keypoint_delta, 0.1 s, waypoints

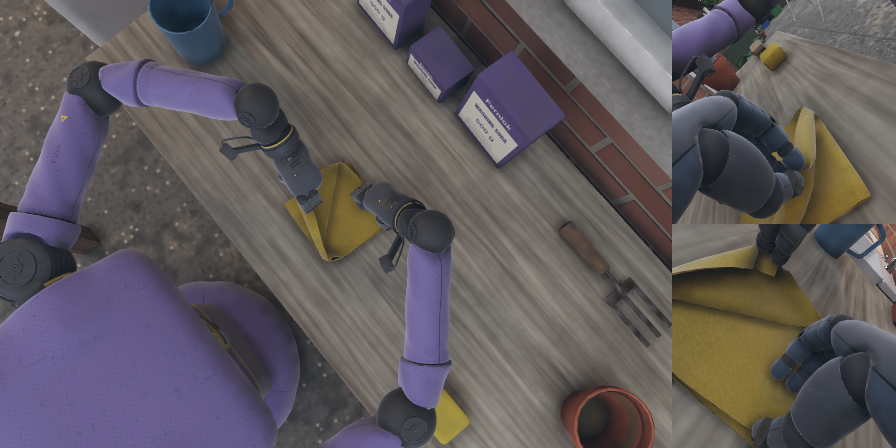R 64 1023 160, 1 100 -2, -64 2 77, 35, tips 17 13 106, 26 64 106, 7 64 106. L -66 979 183, 11 98 -14, -60 18 78, 0, tips 17 -33 104, 26 -46 105, 7 -46 105. Camera 1041, -1 99 13, 100 1 0

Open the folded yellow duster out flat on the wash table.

R500501501497501504506501493t500504500i500498500m500498500 L501500500499500500499500500t500496499i500502498m500501500
